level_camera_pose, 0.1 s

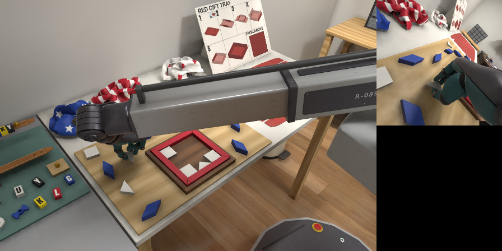R -148 648 641, 2 100 1, 58 -2 82, 17, tips 15 31 122, 24 62 123, 6 62 123, -8 29 68, -16 30 59. Base. Camera 1492, 3 64 77, 100 -4 0
R463662410502600501558498582017t500500500i500500500m500500500r500500500l500500500 B500500500

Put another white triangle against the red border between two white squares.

R466659410502600502558498582002t501512497i499494499m500495498r500500496l500501499
